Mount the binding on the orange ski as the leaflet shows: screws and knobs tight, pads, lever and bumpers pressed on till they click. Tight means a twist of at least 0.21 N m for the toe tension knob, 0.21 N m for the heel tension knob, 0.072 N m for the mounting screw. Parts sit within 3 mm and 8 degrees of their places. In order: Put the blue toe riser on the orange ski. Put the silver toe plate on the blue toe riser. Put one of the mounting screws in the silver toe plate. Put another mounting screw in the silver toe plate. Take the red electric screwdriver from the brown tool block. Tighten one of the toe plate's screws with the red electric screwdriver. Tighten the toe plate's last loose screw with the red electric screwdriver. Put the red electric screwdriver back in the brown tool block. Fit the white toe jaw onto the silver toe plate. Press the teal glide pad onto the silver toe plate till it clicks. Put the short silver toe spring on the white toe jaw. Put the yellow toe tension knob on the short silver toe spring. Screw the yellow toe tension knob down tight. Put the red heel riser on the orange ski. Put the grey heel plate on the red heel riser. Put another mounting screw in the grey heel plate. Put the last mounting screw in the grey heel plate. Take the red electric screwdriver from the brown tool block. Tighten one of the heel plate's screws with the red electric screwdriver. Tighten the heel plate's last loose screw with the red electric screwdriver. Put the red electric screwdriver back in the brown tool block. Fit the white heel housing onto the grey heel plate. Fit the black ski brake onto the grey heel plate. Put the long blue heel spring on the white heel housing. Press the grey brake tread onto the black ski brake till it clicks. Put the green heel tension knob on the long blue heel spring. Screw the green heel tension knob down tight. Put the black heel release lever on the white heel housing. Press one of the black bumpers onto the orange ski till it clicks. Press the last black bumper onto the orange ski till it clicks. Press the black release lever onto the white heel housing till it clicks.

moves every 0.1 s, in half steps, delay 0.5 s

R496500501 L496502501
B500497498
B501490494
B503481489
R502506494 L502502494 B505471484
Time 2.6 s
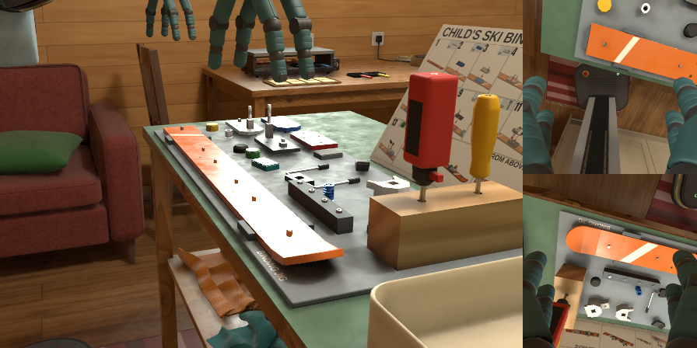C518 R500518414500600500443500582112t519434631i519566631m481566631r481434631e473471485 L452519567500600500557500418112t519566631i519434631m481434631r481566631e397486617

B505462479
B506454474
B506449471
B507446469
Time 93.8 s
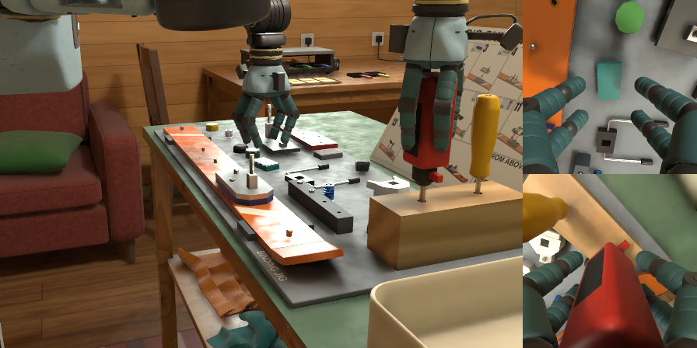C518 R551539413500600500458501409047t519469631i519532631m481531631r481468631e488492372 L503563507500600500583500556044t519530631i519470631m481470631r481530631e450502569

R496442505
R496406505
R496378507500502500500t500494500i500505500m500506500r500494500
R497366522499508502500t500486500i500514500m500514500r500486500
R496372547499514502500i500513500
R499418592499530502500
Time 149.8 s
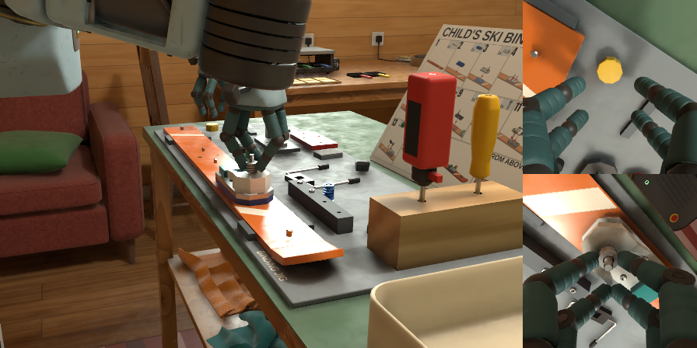C518 R499560459500600500409500542015t518483631i519514631m481509631r481495631e497506388 L475566582500600501565500576043t519530631i519470631m481470631r481530631e399498597

R497446503r500497500 Lt500494500i500505500m500505500r500495500
R497446503 Lt500494500i500505500m500505500r500495500
R499460504 Lt500494500i500505500m500505500r500495500
R499478504 Lt500494500i500505500m500505500r500495500
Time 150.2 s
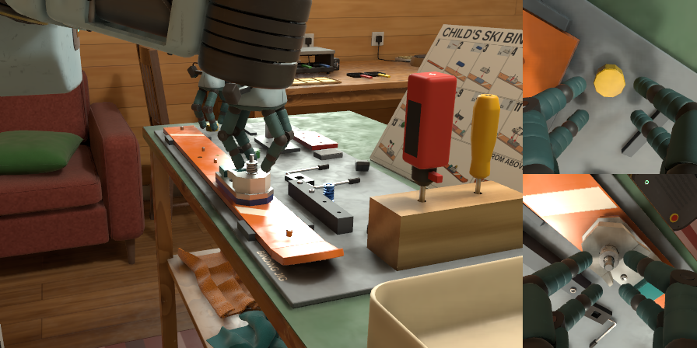C518 R499559459500600500409500542031t518475631i519522631m481520631r481481631e497506388 L475573582500600500565500576037t519527631i519473631m481473631r481527631e400499596

Lt500499500i500499500m500505500r500495500
Li500499500m500505500r500495500
Lm500505500r500495500
Lm500505500r500495500
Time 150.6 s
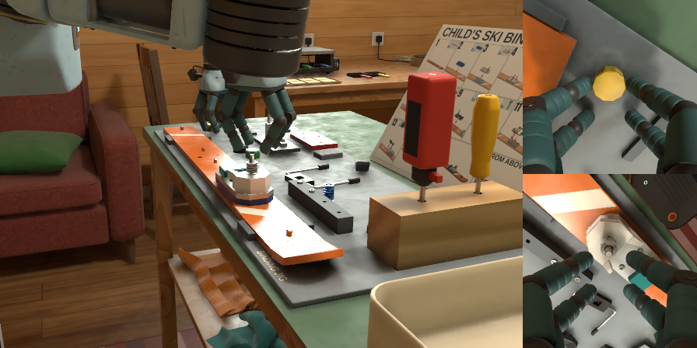C518 R499551459500600500409500542029t518477631i519522631m481522631r481478631e497503389 L475574582500600501565500576027t519520631i519478631m481478631r481522631e400499596

Lm500505500r500495500
Lm500505500r500495500
Lm500505500r500495500
Li500501500m500505500r500495500
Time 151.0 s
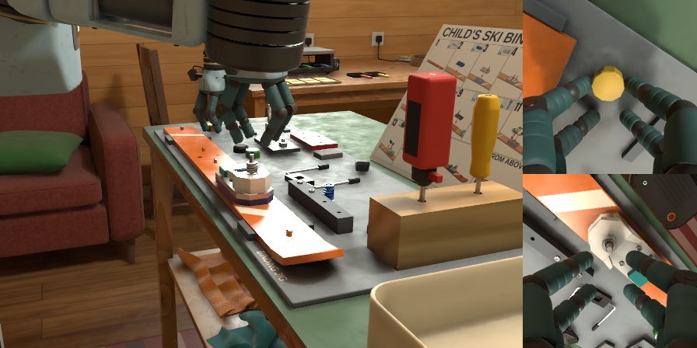C518 R499550459500600500409500542029t518477631i519522631m481522631r481478631e497502389 L475574582500600501565500576027t519520632i519476631m481483631r481517631e400499596

Lm500505500r500495500
Lm500505500r500495500
Lt500498499i500503499m500501499r500499499
Lt500491497i500512496m500509495r500491495
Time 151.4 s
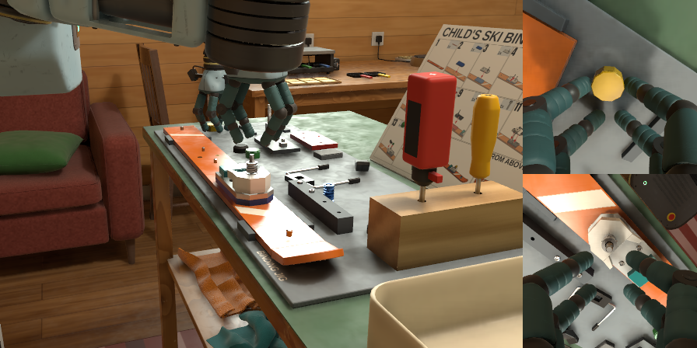C518 R499550459500600500409500542029t518477631i519522631m481522631r481478631e498502389 L475574582500600501565500576027t519520632i519476631m481489631r481511631e400499596

Lt500485495i500522492m500518490r500482490
Lt500482493i500527489m500523486r500477486
Lt500484493
Lt500484493
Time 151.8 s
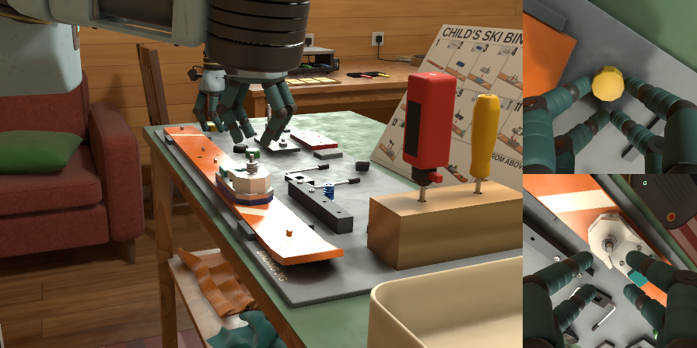C518 R499550459500600500409500542029t518477631i519522631m481522631r481478631e498502389 L475574582500600501565500576027t519520632i519477632m481493631r481507631e400499596

hold
R499500502 L498500499
R510492486 L499488496498498499500
R525482466 L502472486498496499500
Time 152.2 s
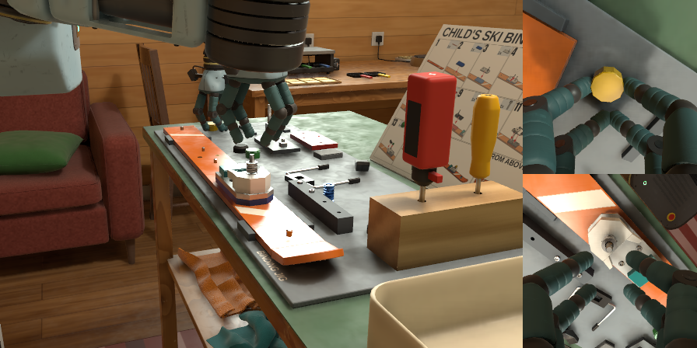C518 R499550459500600500409500542029t518477631i519522631m481522631r481478631e498502389 L475574582500600501565500576022t519517631i519479631m481495630r481505630e400499596

R545470436 L513466450498490499500
R562458412 L525466405500484500500
R576450394498500499500 L536472367500476500500
R581446385 L541474345500472500500
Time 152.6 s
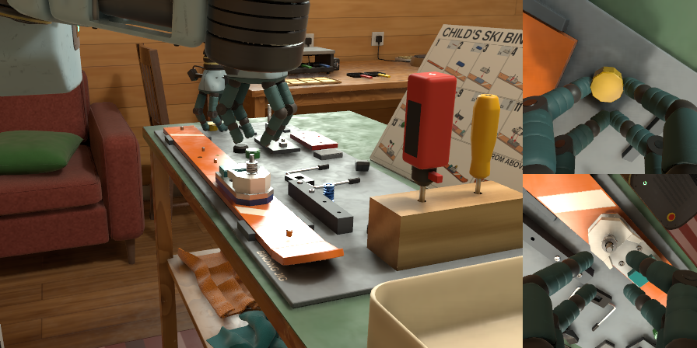C518 R499550459500600500409500542029t518477631i519522631m481522631r481478631e498502389 L475574581500600501565500576021t519516630i519479631m481495630r481505630e400499596

R582444383 L542476335498470499500e633500467
R578446388e428470420 L541476331498470499500e649504451
R565454405 L542476329498470499500e657500437
R549464427 L542476329498468499500
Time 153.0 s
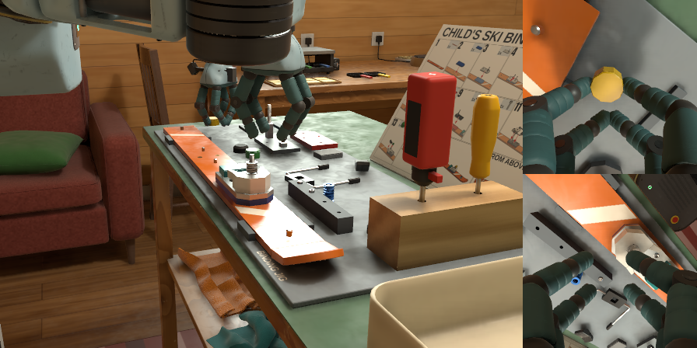C518 R507545449500600500409499542029t518478631i519522631m481522631r481478631e494500381 L477568573500600500560500580021t519516630i519479631m481495630r481505630e402499596

R530478457 L542474327498468499500
R515488479 L542474329498468499500
L542474329498468499500
L542474329498468499500
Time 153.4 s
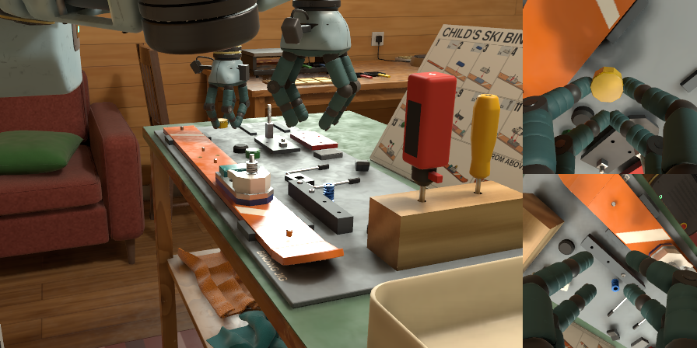C518 R519536431500600500409500542029t518478631i519522631m481522631r481478631e486496370 L484564547500600501547499588021t519516630i519479631m481495630r481505630e416500594

L542474327498468499500
L542474327498470499500
L540474326498470499500
L540474328499470498500
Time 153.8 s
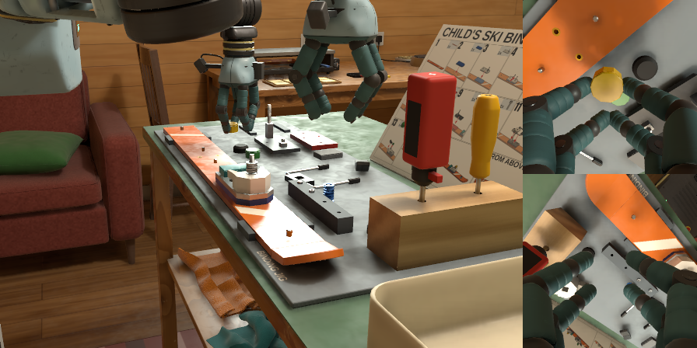C518 R525533423500600500409500542029t518478631i519522631m481522631r481478631e482493366 L491560520500600501531499595021t519516630i519479631m481495630r481505630e435500584

L539474330499468498500
L536476340499470498500
L529480364497474497500
L521486398497480497500
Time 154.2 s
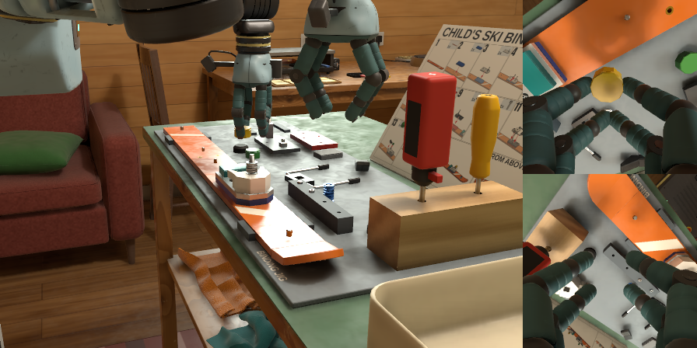C518 R525533422500600499409500542029t518478631i519522631m481522631r481478631e482493366 L498556493499600501515499599021t519516630i519479631m481495630r481505630e453500565

L510492438
hold
hold
hold
